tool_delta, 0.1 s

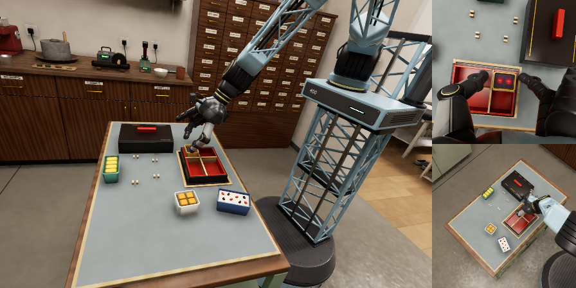R -29 399 714, -46 88 -14, -34 -3 94, 64, tips 0 -45 176, 30 124 158, 0 42 178, -30 122 160. Camera 497, 8 49 87, 99 -16 0

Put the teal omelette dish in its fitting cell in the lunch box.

R532497497509501484501t500500500i500501500m500501500r500504496
